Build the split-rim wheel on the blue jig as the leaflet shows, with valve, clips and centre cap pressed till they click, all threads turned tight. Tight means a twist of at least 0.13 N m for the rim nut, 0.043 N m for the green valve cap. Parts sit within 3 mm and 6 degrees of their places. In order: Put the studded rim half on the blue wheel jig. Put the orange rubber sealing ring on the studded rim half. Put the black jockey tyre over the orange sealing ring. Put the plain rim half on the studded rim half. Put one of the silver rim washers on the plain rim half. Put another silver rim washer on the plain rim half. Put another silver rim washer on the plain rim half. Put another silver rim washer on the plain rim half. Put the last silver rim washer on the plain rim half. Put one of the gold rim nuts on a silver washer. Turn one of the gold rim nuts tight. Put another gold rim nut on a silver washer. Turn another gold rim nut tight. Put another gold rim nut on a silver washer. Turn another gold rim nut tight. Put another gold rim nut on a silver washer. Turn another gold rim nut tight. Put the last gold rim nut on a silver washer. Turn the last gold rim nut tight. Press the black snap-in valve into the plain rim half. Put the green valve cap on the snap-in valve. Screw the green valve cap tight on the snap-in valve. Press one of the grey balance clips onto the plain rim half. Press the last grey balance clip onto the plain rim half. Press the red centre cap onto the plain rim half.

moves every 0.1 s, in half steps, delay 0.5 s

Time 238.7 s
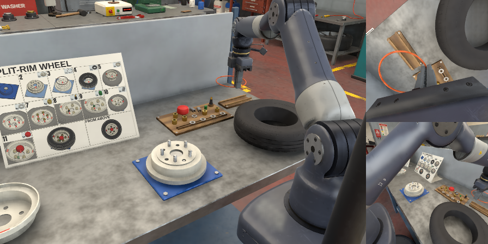C529 R550619540500600500531500405003e564535460

B500530501
B500516501
hold
hold
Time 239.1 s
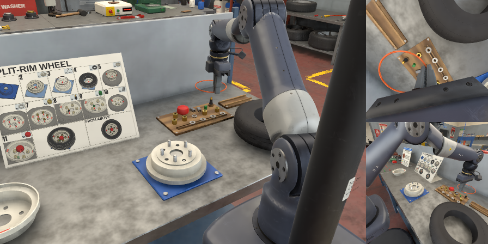C529 R528619526500600500531500405003e543535446

hold
hold
hold
hold
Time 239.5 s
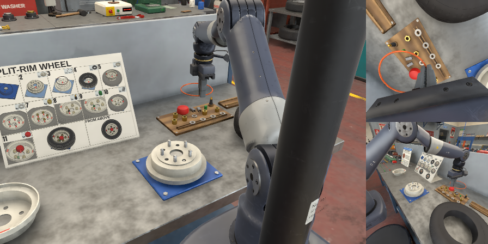C529 R516619518500600500531500405003e531535439

R498498474500502500500
R490498447500506500500
R481496422500510500500
R476498405500512500500
